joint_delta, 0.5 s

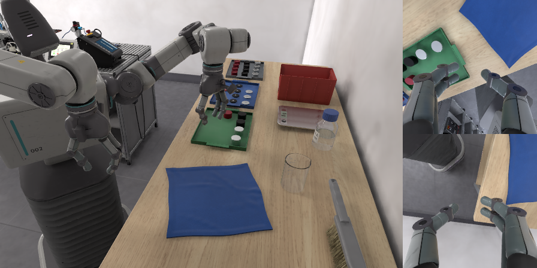R joints 168 5 -131 90 -23 74 172, 479 64 163, -1 3 -100, 53 85 2, 39, tips 0 -29 145, 12 27 146, -12 27 146. L joints 54 114 -17 115 -63 100 -59, 394 437 145, 1 -1 -100, 27 -96 1, 40, tips 0 29 145, 12 -28 147, -12 -28 147. Torso joints 130. Camera 1060 -4 602, -72 43 -55, 52 86 0

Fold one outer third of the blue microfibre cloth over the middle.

R423487614459391517420501t500499500i500500500m500500500 L371502568453493444686501t500499500i500500500m500500500
